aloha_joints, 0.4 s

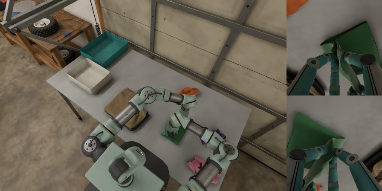R joints 87 19 -93 108 -122 93 149, 438 4 903, 1 16 -99, -5 99 16, 6, tips 0 -23 145, 3 -2 147, -6 -1 147. L joints 101 -4 -122 61 -94 91 -58, 574 2 904, -1 15 -99, 4 -99 -16, 3, tips 0 20 146, 4 -1 146, -5 -1 147. Torso joints 349. Base. Camera 1 -114 1959, 45 33 -83, 59 -81 0
[1.771, -0.062, -2.133, 1.058, -1.638, 1.582, -1.007, 0.02, 0.000, 0.020, 0.146, 0.004, -0.001, 0.146, -0.005, -0.001, 0.147, 1.527, 0.337, -1.628, 1.887, -2.132, 1.622, 2.593, 0.04, 0.000, -0.023, 0.145, 0.003, -0.002, 0.147, -0.006, -0.001, 0.147, 0.349, 0.000, 0.000, 0.000]

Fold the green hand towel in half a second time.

[1.685, -0.218, -2.180, 0.844, -1.657, 1.635, -1.060, 0.04, 0.000, 0.013, 0.143, -0.008, 0.004, 0.139, 0.009, 0.005, 0.139, 1.446, 0.472, -1.630, 1.943, -2.160, 1.534, 2.550, 0.09, 0.000, -0.019, 0.144, -0.011, -0.007, 0.139, 0.008, -0.005, 0.139, 0.349, 0.000, 0.000, 0.000]
